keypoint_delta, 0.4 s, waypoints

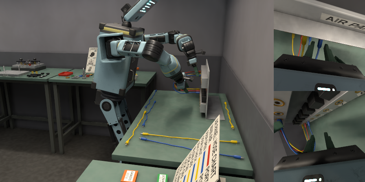R 340 443 1679, 49 67 56, -16 70 -70, 32. L 429 359 1766, 34 94 -7, -23 1 -97, 32. Base. Camera 577, 0 26 97, 100 1 0

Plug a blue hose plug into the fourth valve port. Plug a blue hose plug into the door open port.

R466504444524504474513502476 L450465495508502521481502524 B500500500
